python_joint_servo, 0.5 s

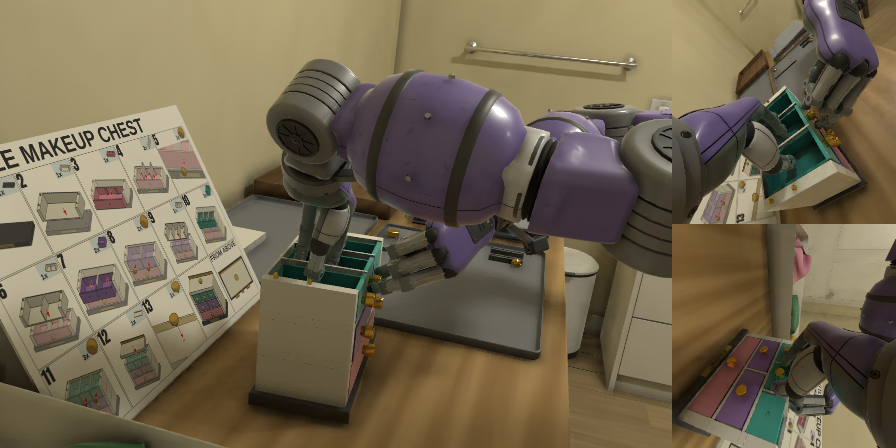R joints 113 18 -89 95 33 -39 -13, 622 128 135, 83 6 -55, -7 100 0, 16, tips 15 25 124, 15 69 125, 7 43 70, -10 41 62. L joints 119 20 -67 30 104 -83 -80, 689 158 138, 12 1 -99, -7 100 0, 24, tips 15 -27 124, 21 -67 125, 3 -67 125, -13 -67 122. Torso joints 334. Base. Camera 499 814 426, 24 -92 -32, -95 -28 9
right.servo_j([1.969, 0.315, -1.554, 1.663, 0.569, -0.678, -0.227])
right.gripper.move(0.016)
right.move_thumb(0.015, 0.025, 0.124)
right.move_index(0.015, 0.069, 0.125)
right.move_middle(0.007, 0.043, 0.070)
right.move_ring(-0.010, 0.041, 0.062)
left.servo_j([2.070, 0.351, -1.169, 0.531, 1.817, -1.450, -1.397])
left.gripper.move(0.024)
left.move_thumb(0.015, -0.027, 0.124)
left.move_index(0.021, -0.067, 0.125)
left.move_middle(0.003, -0.067, 0.125)
left.move_ring(-0.013, -0.067, 0.122)
torso.move(0.334)
base.move(0.000, 0.000, 0.000)

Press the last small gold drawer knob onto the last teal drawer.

right.servo_j([1.954, 0.336, -1.541, 1.737, 0.533, -0.727, -0.197])
right.gripper.move(0.000)
right.move_thumb(0.016, 0.046, 0.119)
right.move_index(0.018, 0.049, 0.119)
right.move_middle(0.006, 0.044, 0.071)
right.move_ring(-0.010, 0.040, 0.063)
left.move_index(0.021, -0.066, 0.125)
left.move_middle(0.004, -0.066, 0.125)
